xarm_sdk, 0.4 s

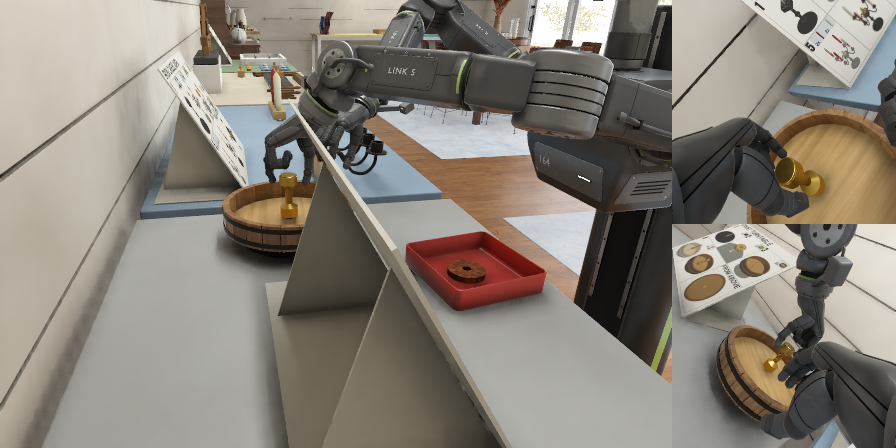R 550 -90 108, 27 21 -94, 74 58 34, 40, tips 13 13 105, 18 65 105, 4 65 105, -10 65 102, -23 68 92. L 656 -5 111, 0 0 -100, -92 38 0, 29, tips 13 -11 105, 13 -67 105, 5 -37 62, -8 -34 56, -17 -33 49. Base. Camera 758 753 366, -22 -89 -41, -97 23 1
right.set_servo_cartesian([549.8, -89.8, 108.1, 159.9, 0.1, 128.1])
right.set_gripper_position(421)
right.move_thumb(12.7, 12.9, 104.6)
right.move_index(17.6, 65.4, 105.2)
right.move_middle(3.8, 65.4, 105.3)
right.move_ring(-10.1, 65.4, 101.9)
right.move_little(-22.6, 67.5, 91.9)
left.set_servo_cartesian([655.6, -5.5, 110.8, 179.8, -0.3, -112.4])
left.set_gripper_position(305)
left.move_thumb(12.7, -10.5, 104.8)
left.move_index(12.8, -67.3, 105.4)
left.move_middle(5.0, -36.8, 62.1)
left.move_ring(-8.2, -33.7, 55.7)
left.move_little(-17.4, -33.3, 49.4)
base.move(0.0, 0.0, 0.0)

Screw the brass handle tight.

right.set_servo_cartesian([549.8, -90.0, 108.1, 159.9, 0.1, 128.1])
right.set_gripper_position(422)
right.move_thumb(12.8, 12.9, 104.6)
right.move_index(17.3, 65.5, 104.7)
right.move_middle(3.8, 65.8, 105.7)
right.move_ring(-10.1, 65.1, 101.9)
right.move_little(-22.7, 67.5, 91.9)
left.set_servo_cartesian([656.3, -6.2, 111.2, 180.1, -0.3, -80.4])
left.set_gripper_position(308)
left.move_thumb(13.1, -9.9, 104.8)
left.move_index(12.8, -67.6, 105.4)
left.move_middle(5.0, -36.8, 62.2)
left.move_ring(-8.2, -33.8, 55.1)
left.move_little(-17.3, -33.3, 49.5)
base.move(-0.1, -0.1, 0.0)
